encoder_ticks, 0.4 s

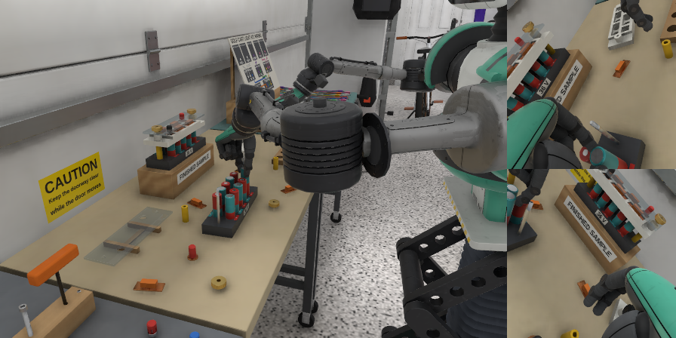R joints 38 75 -30 121 68 -64 21, 480 -274 960, -1 0 -100, 95 32 -1, 49, tips 15 13 125, 23 78 126, 6 76 126, -10 41 66, -22 39 60. L joints 91 27 -90 93 72 -53 27, 529 -55 940, -5 -4 -100, -71 70 0, 7, tips 16 -31 124, 16 -61 125, 7 -45 63, -10 -43 55, -22 -42 50. Torso joints 257. Base. Camera 278 766 1298, 24 -89 -38, -96 -27 0
2485,2896,1701,3420,2817,1319,2287,49,15,13,125,23,78,126,6,76,126,-10,41,66,-22,39,60,3080,2350,1027,3102,2871,1448,2356,7,16,-31,124,16,-61,125,7,-45,63,-10,-43,55,-22,-42,50,257,0,0,2048

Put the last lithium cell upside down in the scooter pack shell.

2449,2887,1681,3385,2762,1365,2308,24,15,26,125,23,65,126,6,64,125,-10,41,66,-21,39,60,3063,2349,1019,3099,2851,1463,2362,0,17,-43,121,18,-48,121,7,-44,63,-11,-42,56,-22,-42,50,257,0,0,2048
